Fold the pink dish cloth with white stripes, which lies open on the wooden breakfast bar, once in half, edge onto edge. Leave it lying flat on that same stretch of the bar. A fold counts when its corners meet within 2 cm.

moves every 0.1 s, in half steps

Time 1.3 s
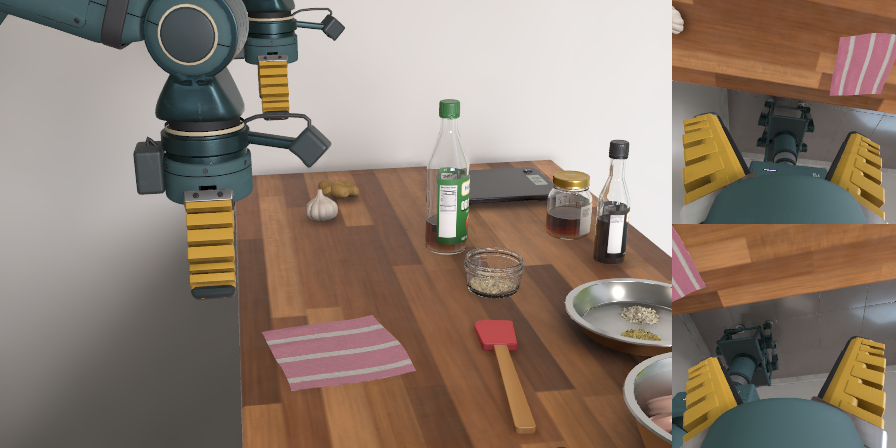C521 R473571420500600500513500401087e390504426 L476566541500600500513500401087e393509558

R500500500500500500489
R503502516
R505508538500498500477
R510514566500496500500
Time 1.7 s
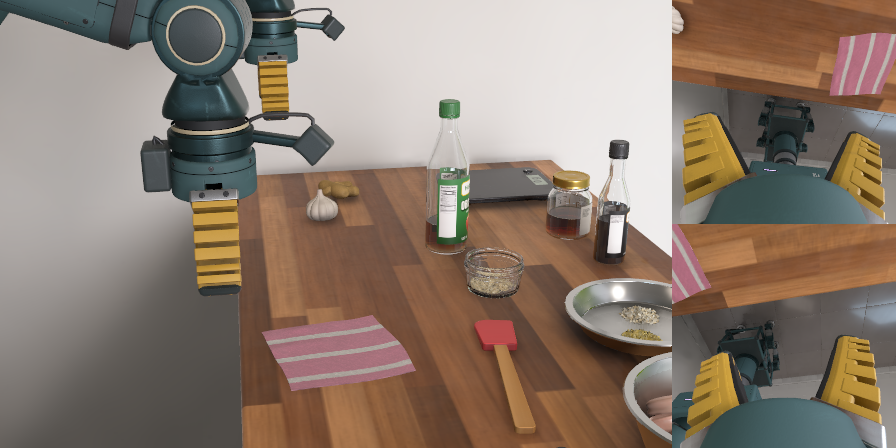C521 R473572425500600500514500401068e391504427 L476566541500600500513500401087e393509558

R513518584500494500476
R517524595500494500500
R517528602500494500489
R518532605500494500500
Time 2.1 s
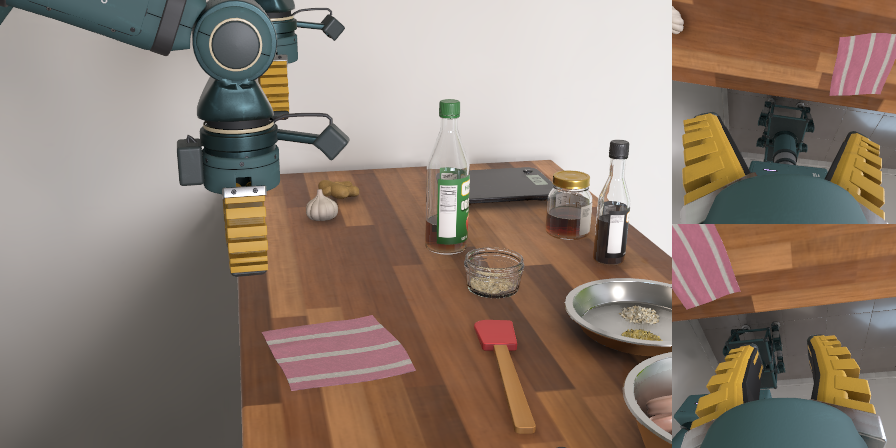C521 R477577445500600500518500402045e396505432 L476566541500600500513500401087e393509558

R517532603500494500489
R517536602500494500500
R516540600502494499500
R516544598502494499500
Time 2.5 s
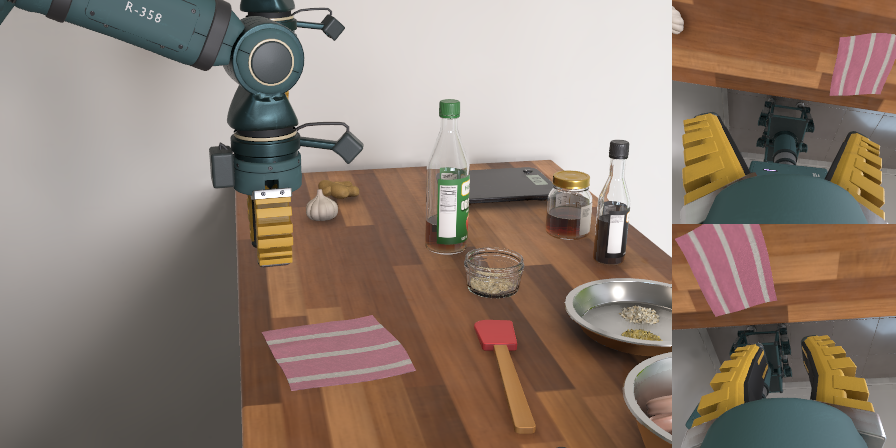C521 R480585467500600500522500402036e404508441 L476566541500600500513500401087e393509558

R515548596500494500500
R515552596500494500500
R516556593499492498500
R515564588499492498500
